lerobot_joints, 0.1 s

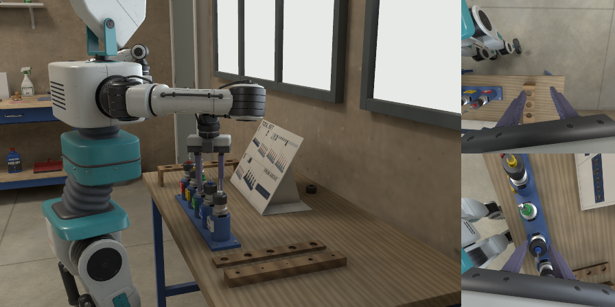R joints 91 51 -101 132 -96 82 -150, 324 -177 143, 0 0 -100, 79 -62 0, 54. L joints 113 84 -93 115 101 -107 -152, 350 410 295, 0 0 -100, 8 100 0, 64. Torso joints 401. Base. Camera -342 -1337 580, 52 82 -24, 84 -54 -1
{"right_j1.pos": 91.1, "right_j2.pos": 50.6, "right_j3.pos": -101.0, "right_j4.pos": 132.1, "right_j5.pos": -96.4, "right_j6.pos": 81.9, "right_j7.pos": -149.9, "right_grip.pos": 42, "left_j1.pos": 113.0, "left_j2.pos": 84.2, "left_j3.pos": -93.2, "left_j4.pos": 115.3, "left_j5.pos": 100.7, "left_j6.pos": -106.7, "left_j7.pos": -152.1, "left_grip.pos": 50, "t1.pos": 400.5, "forward.pos": 0.0, "left.pos": 0.0, "turn_left.pos": 0.0}

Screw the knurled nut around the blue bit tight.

{"right_j1.pos": 91.1, "right_j2.pos": 50.6, "right_j3.pos": -101.0, "right_j4.pos": 132.1, "right_j5.pos": -96.4, "right_j6.pos": 82.0, "right_j7.pos": -149.6, "right_grip.pos": 11, "left_j1.pos": 113.0, "left_j2.pos": 84.1, "left_j3.pos": -93.2, "left_j4.pos": 115.3, "left_j5.pos": 100.7, "left_j6.pos": -106.6, "left_j7.pos": -152.1, "left_grip.pos": 50, "t1.pos": 400.5, "forward.pos": 0.0, "left.pos": -0.1, "turn_left.pos": 0.0}
